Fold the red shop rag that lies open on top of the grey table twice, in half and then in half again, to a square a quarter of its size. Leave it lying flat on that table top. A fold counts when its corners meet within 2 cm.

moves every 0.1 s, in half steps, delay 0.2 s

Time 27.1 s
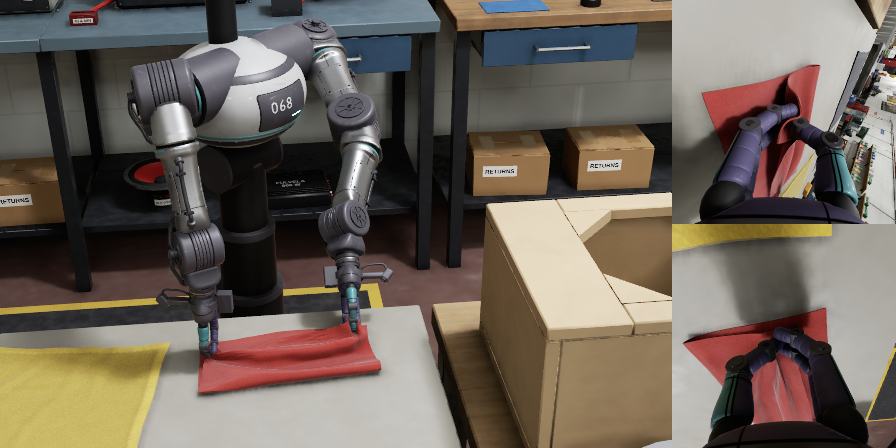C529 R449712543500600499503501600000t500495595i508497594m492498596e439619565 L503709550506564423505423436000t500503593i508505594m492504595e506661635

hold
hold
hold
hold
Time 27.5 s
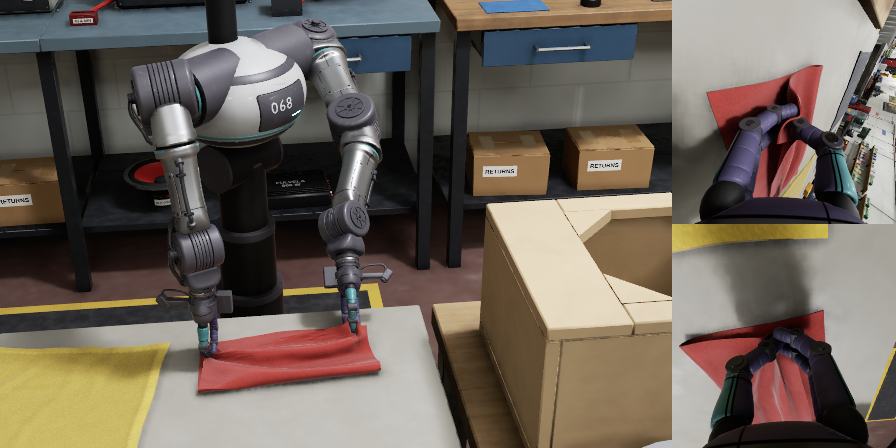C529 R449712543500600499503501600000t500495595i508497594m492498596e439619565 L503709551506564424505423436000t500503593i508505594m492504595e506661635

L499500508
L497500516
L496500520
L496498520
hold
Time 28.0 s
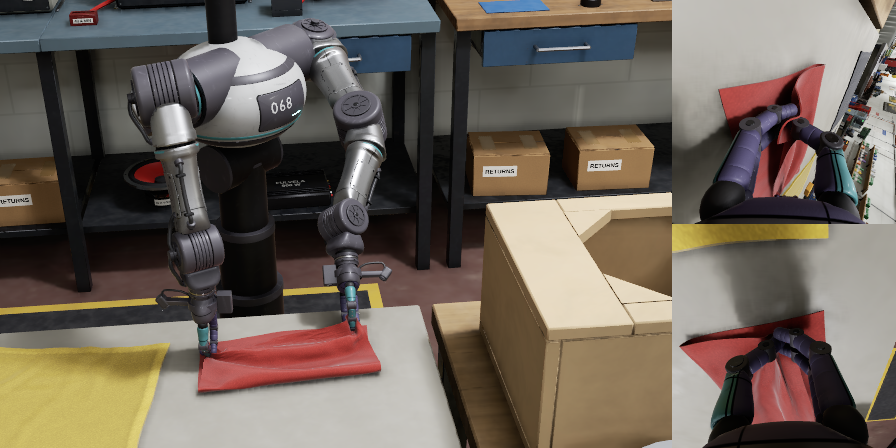C529 R449712543500600499503501600000t500495595i508497594m492498596e439619565 L503709553506564424505423436000t500503593i508505594m492504595e508660636

hold
L499500502
hold
hold
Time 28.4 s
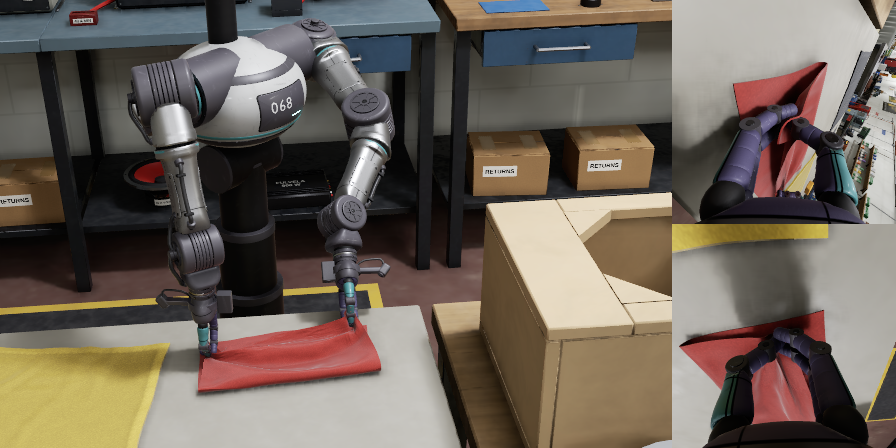C529 R449712543500600499503501600000t500495595i508497594m492498596e439619565 L502709555506564424505423436000t500503593i508505594m492504595e512660637

hold
R499502508 L504500502
R496506514 L508500501
R498504510
L504498502
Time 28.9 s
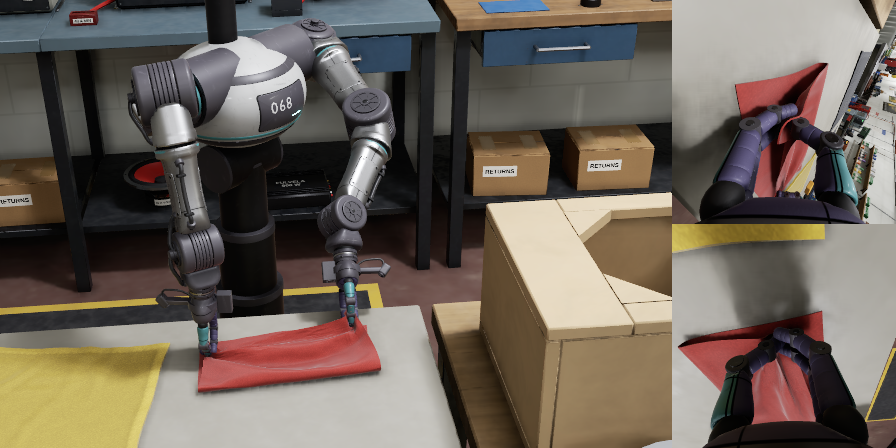C529 R449712544500600499503501600000t500495595i508497594m492498596e439619565 L503709555506564424506423436000t500503593i508505594m492504595e512660637

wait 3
Rt500527475i500481485m500478482 Lt500478480i500518485m500519484
Rt500517488i500492494m500490492 L500500500t500487491i500506494m500508493
Rt500498499i500510501m500508500 Lt500505501i500488502m500489501
Rt500488501i500519502m500518501 Lt500514503i500479503m500480502
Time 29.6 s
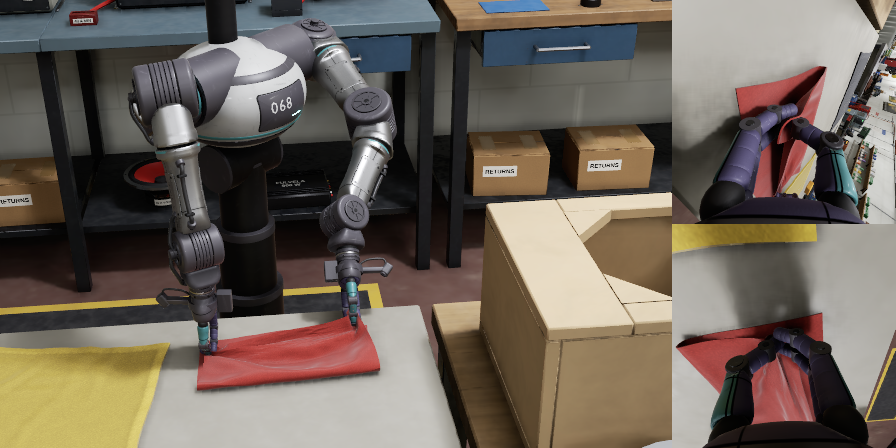C529 R449712545500600499503501600000t500495595i508497594m492499596e440619566 L503709555506564424505423436000t500503593i508505594m492504595e513660638

Rt500485502i500521503m500519502 Lt500518504i500477504m500478503
Rt500486502i500516502m500515501 Lt500521505i500474504m500480502
Rt500489501i500510501m500510501 Lt500524506i500471505m500492501
Rt500492500i500508500m500507500 Lt500527506i500467505m500499500
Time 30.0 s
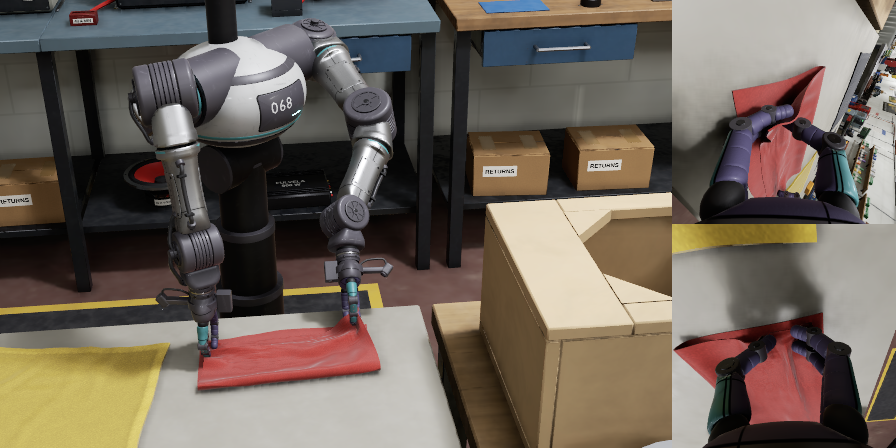C529 R449712545500600499503501600019t500484596i508514596m492515596e440619566 L503709555506564424505423436000t500503591i508501591m492483597e513660638

Rt500494500i500506500 Lt500530506i500464505m500502500
Rt500503499i500499500m500498500 Lt500533506i500460505m500502500
Rt500519494i500487497m500487497 Lt500537505i500456504
Rt500530485i500477491m500477491 Lt500504501i500492501
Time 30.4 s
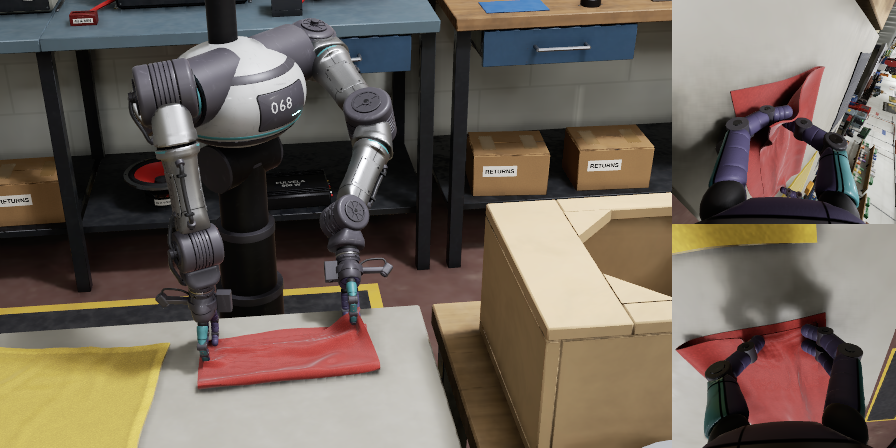C529 R449712545500600499503501600030t500478596i508519596m492519596e440619566 L503709555506564424505423436029t500521596i508480597m492482597e513660638

Rt500530481i500475488m500475488 Lt500488500i500496501
Rt500488505i500508503m500508503 Lt500484500i500498501
R500500500t500479510i500516506m500515506 Li500499501
Rt500475509i500518506m500518506 Lt500495499i500499501
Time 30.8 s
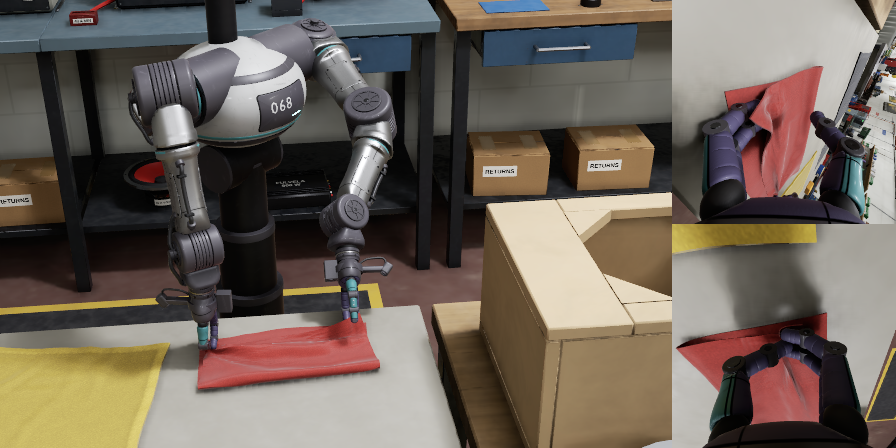C529 R449713545500600499503501600000t500501587i508503591m492503591e440619565 L503709555506564424505423436033t500525597i508478597m492483597e513659638

Rt500489503i500508502m500508502 Li500500501
Ri500505502 Li500500501
Ri500504501m500503500 Li500501500
hold
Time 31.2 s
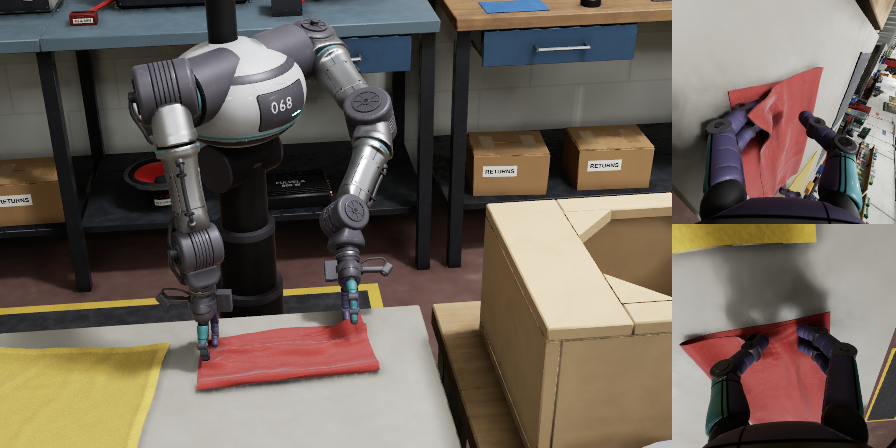C529 R449712545500600499503501600023t500482596i508516596m492516597e440619566 L503709555506564424505423436025t500518596i508480597m492483597e513660638

Li500501500
Ri500504501 Li500501500
Li500501500
Rt500499501i500505502m500501501 Li500502500
hold
Li500501499
R499492502i500505501 L499496502
R501476503t500499500 L499490506
R516460503500512500500i500502500m500499500 L496488524
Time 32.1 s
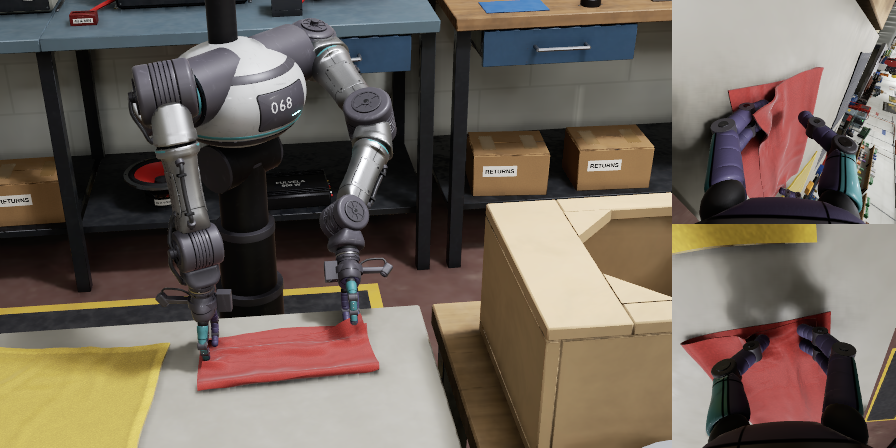C529 R449712545500600499503501600025t500482597i508518598m492518597e439618566 L503709555506564424506423436023t500518596i508483597m492483597e513660638

R540450504500530500500t500501499i500498499m500499499 L494490543
R566460505500548500500i500497499 L497488557
R583482506500560500500i500497499 L502486564
R591496507500566500500 L515478570496500498500
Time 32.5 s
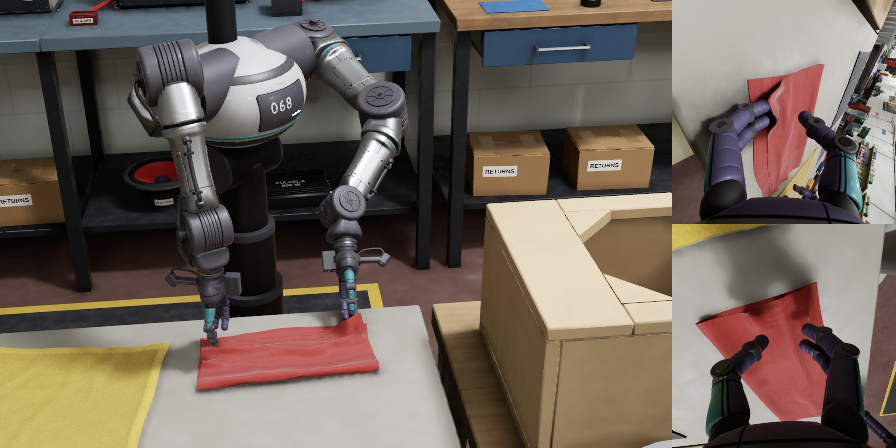C529 R457703545500600499523501597025t500482596i508519597m492517597e444612571 L502707563506564424506423436023t500518596i508483596m492483597e521658643

R593500508501568498500 L527472573492500499500
R593500508501568498500e576526536 L534468576492500499500
R593500506500568500500e573532538 L536466577492500499500
R593500506500568500500e565536537 L538466578491500500500
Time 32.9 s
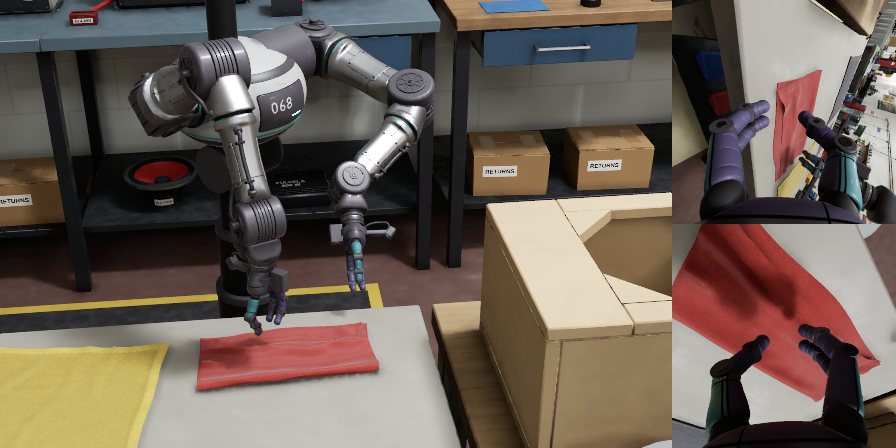C529 R474703546500600500561500579024t500482596i508517597m492517597e456614575 L507702576507561421505421439023t500518596i508483596m492483597e531657651

R593502508501568498500 L537466575491500500500
R589508506499566497500 L530470566494500499500
R583516506498562499500 L523478552496502500500
R559528504500546500500 L515486531496502500500
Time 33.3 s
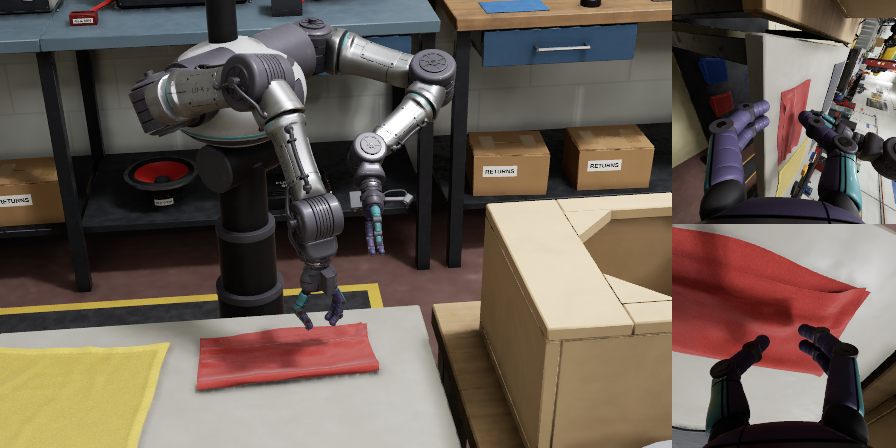C529 R496704548500600499594500535024t500482596i508517597m492517597e473625584 L516694594508556417505417444023t500518596i508483596m492483597e543652672

R530538502500524500500 L506494511498500499500
R509538500
R501530498
R500518500
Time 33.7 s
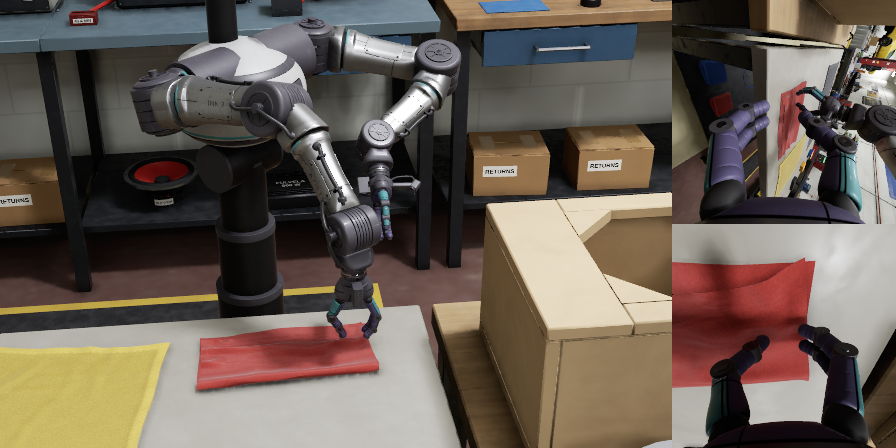C529 R504710549500600499599500514024t500482596i508517597m492517597e476634585 L518692598507554416504416446023t500518596i508483596m492483597e545652677

hold
Rm500500501
Rt500501500i500501501
L500500500
Rt500504500i500497501m500497501
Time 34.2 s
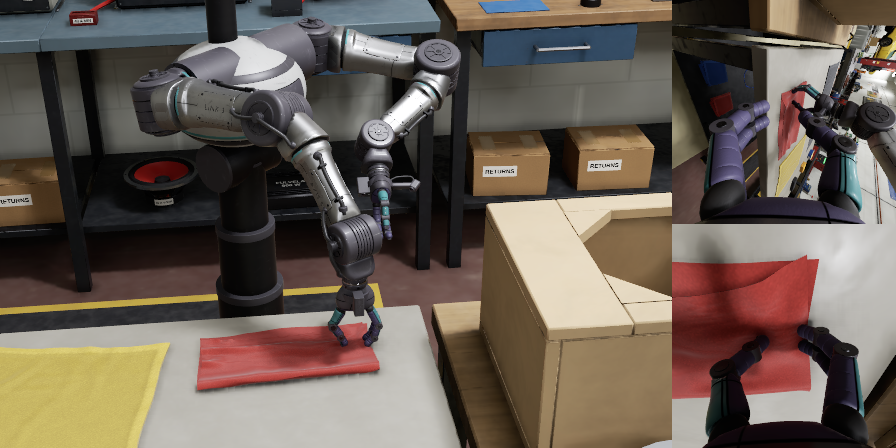C529 R504712548500600499599500514023t500482596i508516596m492516596e476637585 L517692598507555416504416446023t500518596i508483596m492483597e545651677

Rt500505500m500496500
Ri500496500m500495500
Rt500505500i500496500m500495500
Rt500505500i500496500
Rm500496500
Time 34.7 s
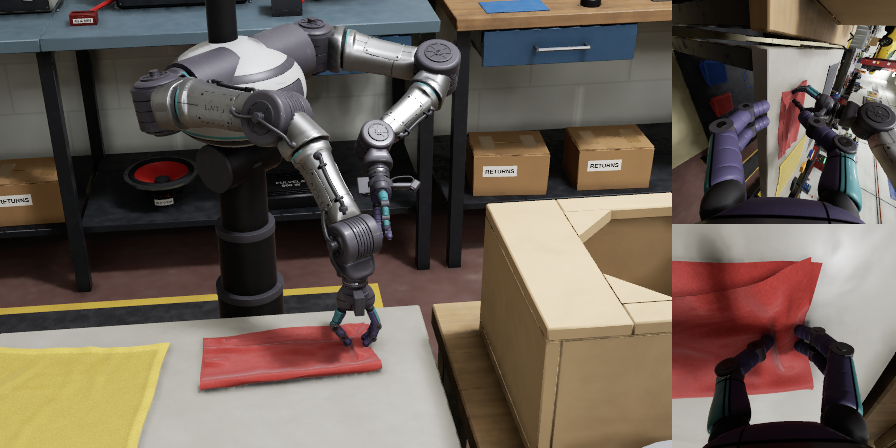C529 R504712548500600499599500514014t500487596i508512596m492512596e476637585 L517692598507555417504416446023t500518596i508483596m492483597e545652677

Rt500505500i500497501m500496501
Rt500505500i500497501
Ri500497500m500496500
Rt500505500i500496500m500495500
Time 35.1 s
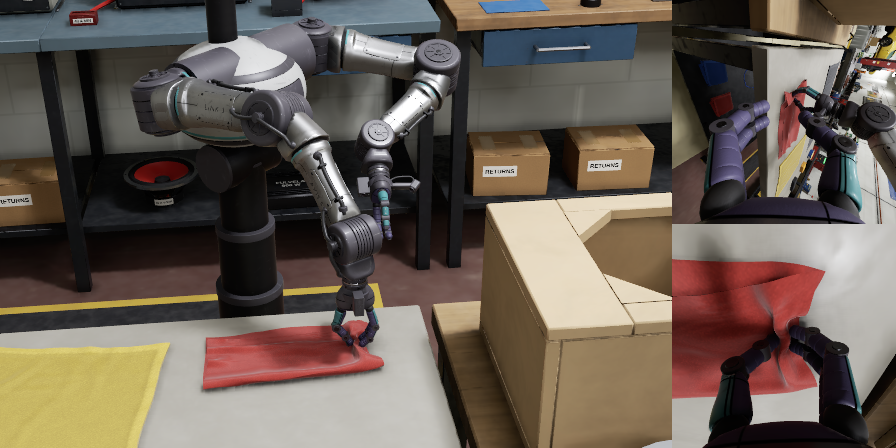C529 R504712548500600499599500514007t500491596i508509596m492508597e476637585 L517692598507555417504416446023t500518596i508483596m492483597e545652677

Rt500506499i500495500m500495500
Rt500501499m500495500
Ri500495500
Ri500495500m500499499
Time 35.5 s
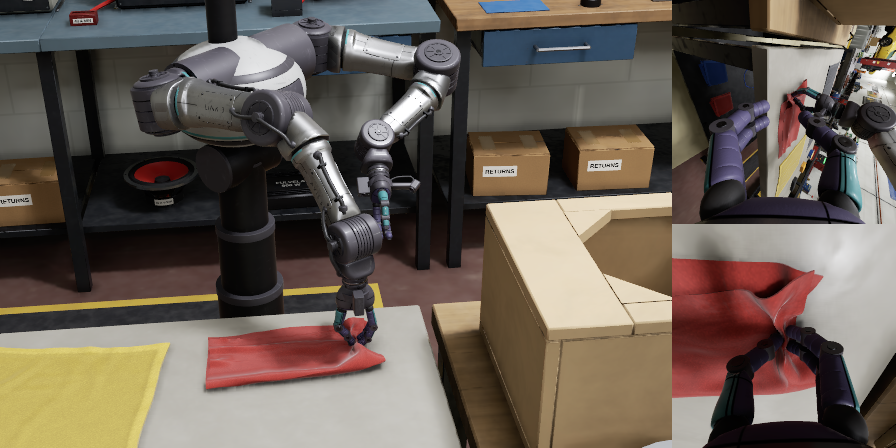C529 R504712548500600499599500514001t500493597i508506597m492506597e476637585 L517692598507555416504416446023t500518596i508483596m492483597e545652677

Ri500495500
R496506500t500501500i500495500
Rt500504498i500498499m500498499
Rt500517490i500488493m500487494
Rt500528479i500479485m500478486
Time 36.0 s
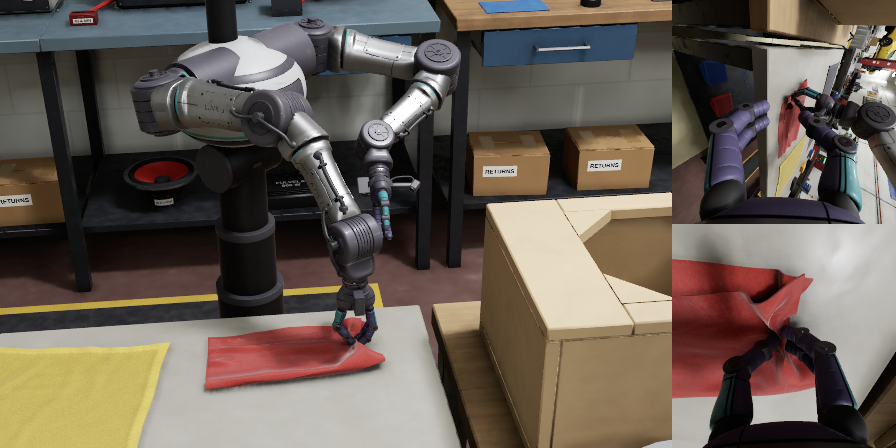C529 R504712548500600499599500514001t500491596i508502597m492505596e476637585 L517692598507555416504416446023t500518596i508483596m492483597e545652677

Rt500530473i500475481m500475482
hold
Ri500476482
hold
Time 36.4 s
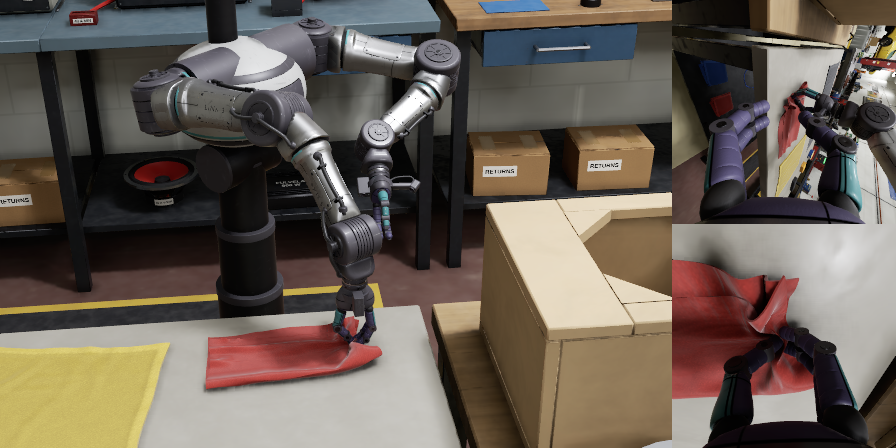C529 R504713548500600499599500514000t500494595i508501596m492502595e476637585 L517692598507555417504416446023t500518596i508483596m492483597e545652677

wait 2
R492494499502500496500
R484482497501500492500
R476468496501500487500
R471460496502500486500
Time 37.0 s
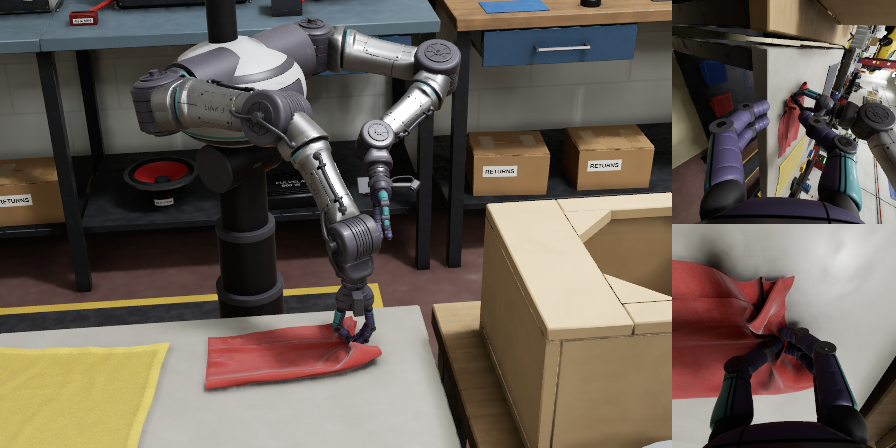C529 R504712548501600500599499513000t500494595i508501596m492502595e476636584 L518692598507555417504416446023t500518596i508483596m492483597e545652677

R475464498501500487500
R483474499501500492500
R489484500
R496494500501500498500
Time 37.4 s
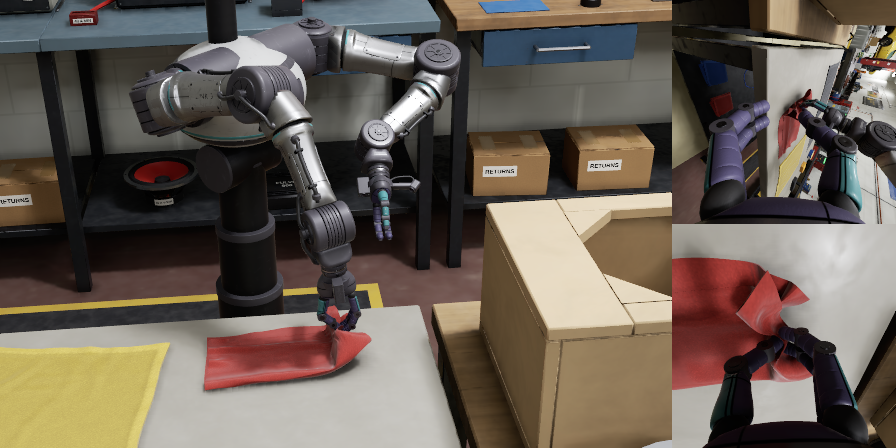C529 R499705548510599501599490513000t500494595i508501596m492502595e471626582 L517692598507555417504416446023t500518596i508483596m492483597e545651677

hold
hold
R484482497501500492500
R466462494503500484500
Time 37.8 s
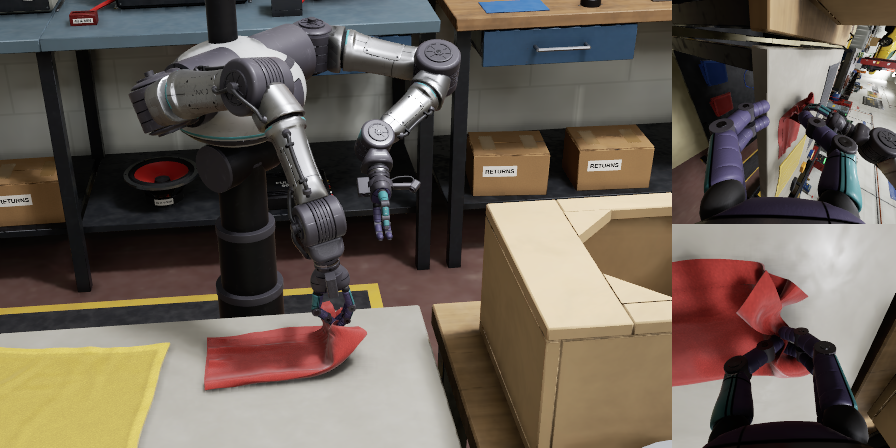C529 R497703548512599501598488513000t500494595i508501596m492502595e470623582 L518692598507555417504416446023t500518596i508483596m492483597e545652677

R447444492502500475500e429436478
R437436490503500469500
R436444492505500465500
R440460491506498466500
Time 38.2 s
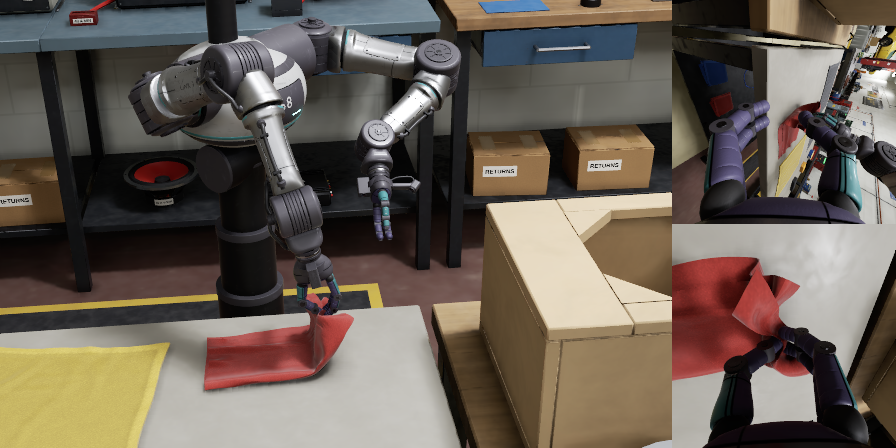C529 R491696546523597502596477513000t500494595i508501596m492502595e461615578 L517693597507555417504416446023t500518596i508483596m492483597e545652677

R447486492506498466500
R453508493505500465500
R459526493505500465500
R459536493505500465500
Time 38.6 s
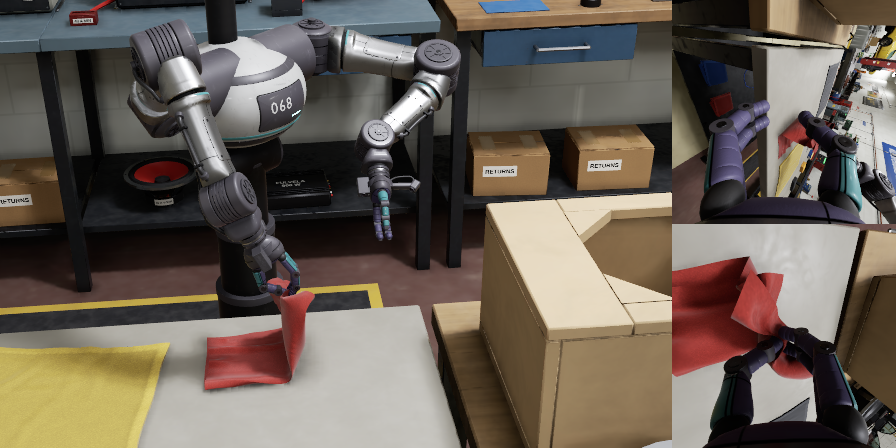C529 R478688544550586507586450512000t500494595i508501595m492502595e431610569 L517692598507555417504416446023t500518596i508483596m492483597e545652677

R458544492505500465500
R455546493506500466500
R455544493506500467500
R455542493505500469500
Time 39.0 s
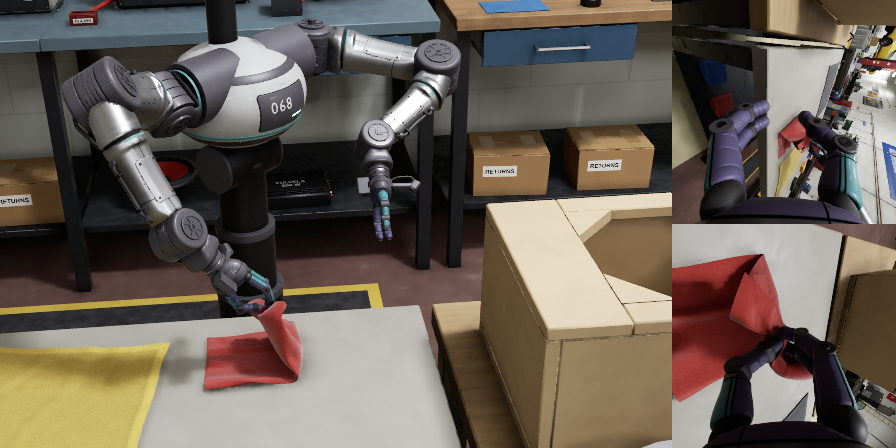C529 R471695543568573509572431511000t500494595i508501595m492502595e415621564 L517692598507555417504416446023t500518596i508483596m492483597e545652677

R457540494503500473500
R460536496503500477500
R469528495502502486500
R477518497
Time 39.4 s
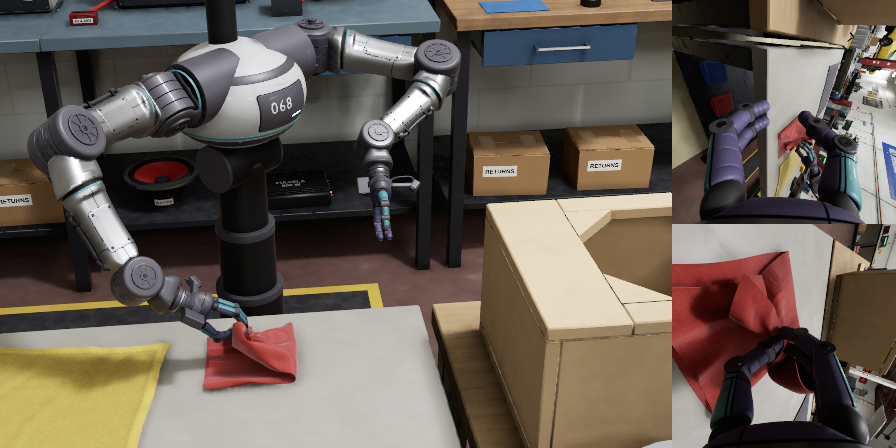C529 R462704542583555511555417508000t500495595i508501595m492502595e402638564 L517692598507555417504416446023t500518596i508483596m492483597e545652677

R487508499
hold
hold
hold
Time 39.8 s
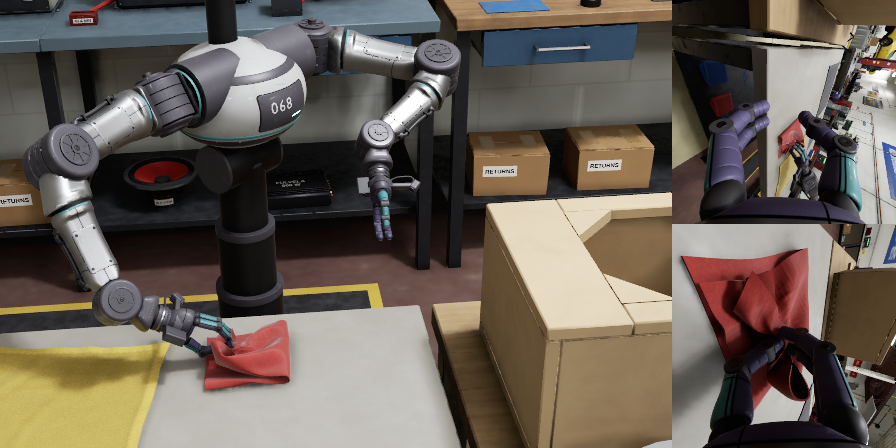C529 R456708541586550511549413507000t500495595i508501595m492502595e399644565 L517692598507555417504416446023t500518596i508483596m492483597e545652677

hold
Rt500528475m500477483
Rt500521484i500484489m500485489
Rt500504496i500501498m500501498
Rt500490501i500514501m500513501
Rt500487502i500516502m500515502
Rt500486503i500516502m500515502
Rt500494501i500507501m500507501
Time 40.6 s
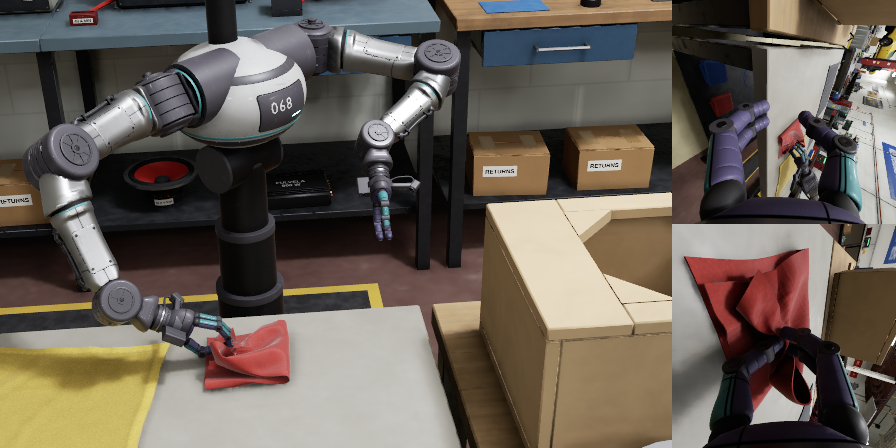C529 R456708541586550511549413507000t500493594i508504595m492505595e399643565 L517692598507555417504416446023t500518596i508483596m492483597e545652677

Ri500502500m500502500
hold
Rt500501500m500499500
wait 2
R502500501500498511500t500497500i500503500m500503500
R505502502497498521500e516474494
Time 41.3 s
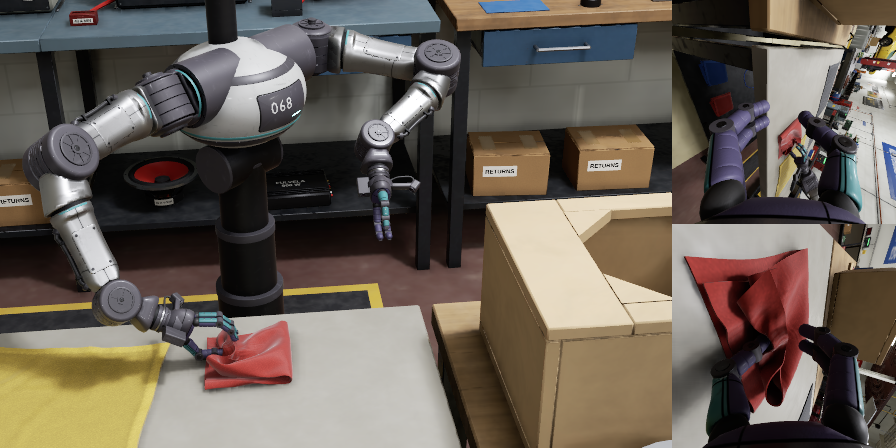C529 R456708541586550511549413507024t500482596i508517597m492517597e399643565 L517692598507555417504416446023t500518596i508483596m492483597e545652677

R508500501496500529500t500497500
R508500501495502535500
R506500501495502537500
R506500501494500539500
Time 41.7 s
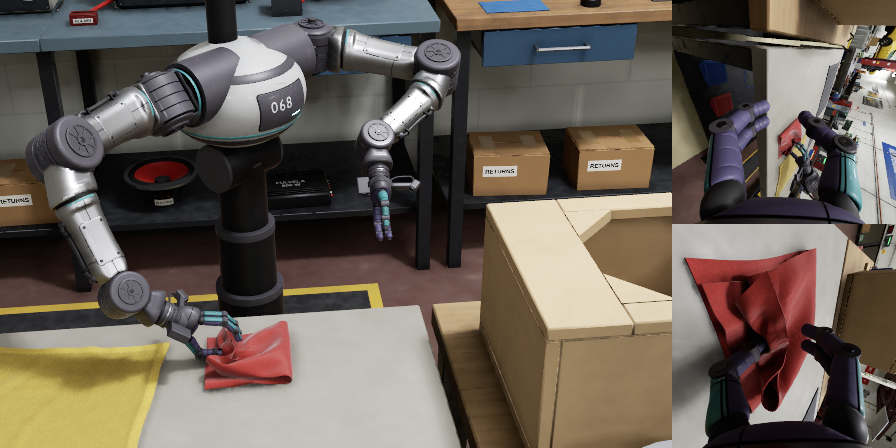C529 R457708541579561511560420509029t500480596i508520597m492519597e402639564 L517692598507555417504416446023t500518596i508483596m492483597e545651677

R508502501494500539500
R508504501494500539500
R506504501496500540500
R506504501496500540500
